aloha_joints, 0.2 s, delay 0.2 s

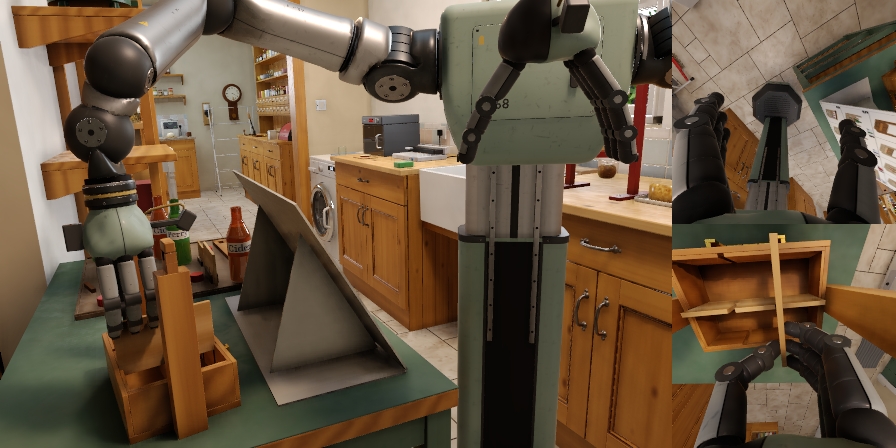R joints -49 123 22 85 -54 25 69, 528 -525 976, 6 7 -100, 71 70 9, 0, tips 0 -10 144, 23 7 146, 0 7 146, -23 7 146. L joints 128 3 -105 90 -77 37 -94, 483 -41 1176, 0 0 -100, 0 -100 0, 126, tips 0 76 145, 23 -74 147, 0 -74 147, -23 -74 147. Torso joints 781. Base. Camera 1036 -131 1227, -95 -23 -23, -22 97 -5
[2.228, 0.061, -1.834, 1.579, -1.348, 0.653, -1.637, 1.00, 0.000, 0.076, 0.145, 0.023, -0.074, 0.147, 0.000, -0.074, 0.147, -0.023, -0.074, 0.147, -0.861, 2.138, 0.381, 1.488, -0.946, 0.438, 1.203, 0.00, 0.000, -0.010, 0.144, 0.023, 0.007, 0.146, 0.000, 0.007, 0.146, -0.023, 0.007, 0.146, 0.781, 0.000, 0.000, 0.000]

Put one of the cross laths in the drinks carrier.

[2.228, 0.061, -1.834, 1.579, -1.348, 0.652, -1.637, 1.00, 0.000, 0.076, 0.145, 0.023, -0.074, 0.147, 0.000, -0.074, 0.147, -0.023, -0.074, 0.147, -0.862, 2.135, 0.381, 1.497, -0.941, 0.426, 1.208, 0.00, 0.000, 0.016, 0.128, 0.023, -0.007, 0.139, 0.000, -0.014, 0.135, -0.023, -0.009, 0.138, 0.781, 0.000, 0.000, 0.000]
